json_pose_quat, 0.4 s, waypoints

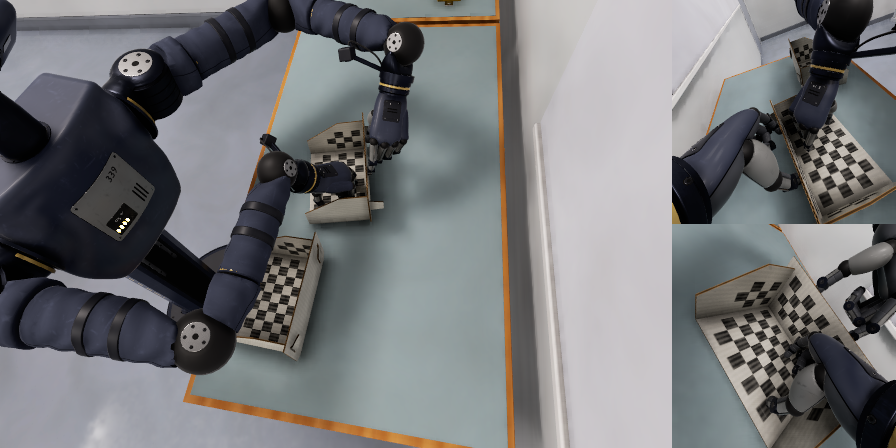R 425 234 16, 0 0 -100, 64 77 0, 46, tips 14 5 123, 15 89 124, 6 43 74, -10 41 66, -21 39 60. L 485 298 102, -32 -10 -94, -33 94 1, 47, tips 13 -4 124, 12 -89 124, 6 -44 74, -10 -40 66, -21 -39 60. Camera 685 -177 764, -28 39 -88, 93 34 -14
{"right": {"position": [0.425, 0.234, 0.016], "rotation": [0.001, -0.341, -0.940, -0.002], "gripper": 0.046, "thumb": [0.014, 0.005, 0.123], "index": [0.015, 0.089, 0.124], "middle": [0.006, 0.043, 0.074], "ring": [-0.010, 0.041, 0.066], "little": [-0.021, 0.039, 0.060]}, "left": {"position": [0.485, 0.298, 0.102], "rotation": [0.166, 0.168, -0.971, 0.022], "gripper": 0.047, "thumb": [0.013, -0.004, 0.124], "index": [0.012, -0.089, 0.124], "middle": [0.006, -0.044, 0.074], "ring": [-0.010, -0.040, 0.066], "little": [-0.021, -0.039, 0.060]}}

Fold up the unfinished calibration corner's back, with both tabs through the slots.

{"right": {"position": [0.425, 0.232, 0.000], "rotation": [0.000, -0.344, -0.939, 0.008], "gripper": 0.031, "thumb": [0.015, 0.015, 0.124], "index": [0.016, 0.081, 0.125], "ring": [-0.010, 0.040, 0.067]}, "left": {"position": [0.495, 0.328, 0.094], "rotation": [0.171, 0.197, -0.965, 0.029], "thumb": [0.014, -0.004, 0.123], "index": [0.018, -0.088, 0.124], "middle": [0.006, -0.044, 0.075], "little": [-0.021, -0.039, 0.059]}}
